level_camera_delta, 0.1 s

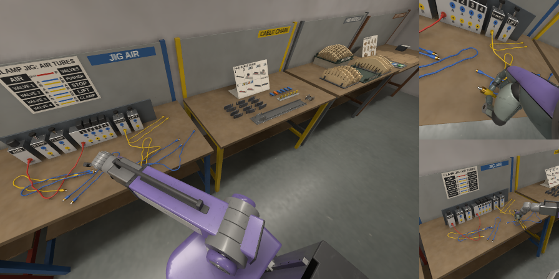R -501 734 441, -20 96 -18, -4 17 98, 0, tips 17 36 104, 19 58 104, 7 33 70, -8 29 65, -17 31 56. Base. Camera 838, 0 73 68, 100 0 0

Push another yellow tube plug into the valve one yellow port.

R500500500500500500500t503514490i504484489m500500500r499500498l500500500
